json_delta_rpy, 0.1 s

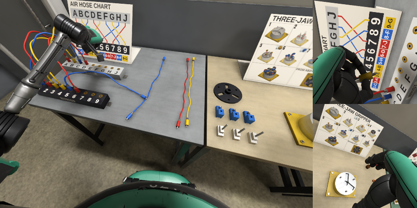R 297 -500 422, 1 0 -100, 86 -51 1, 96, tips 15 -12 123, 21 106 124, 4 106 125, -13 107 122, -28 104 102. L 643 365 159, 29 62 -73, -91 42 0, 2, tips 18 -34 106, 19 -57 108, 7 -45 63, -10 -43 56, -22 -41 51. Base. Head 5 48. Camera 127 6 473, 57 6 -82, 8 -100 -1

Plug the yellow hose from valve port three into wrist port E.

{"left": {"position": {"x": 8.9, "y": 15.0, "z": -6.1}, "rotation": {"roll": 5.0, "pitch": -2.2, "yaw": -0.8}, "grip": 0.00}}
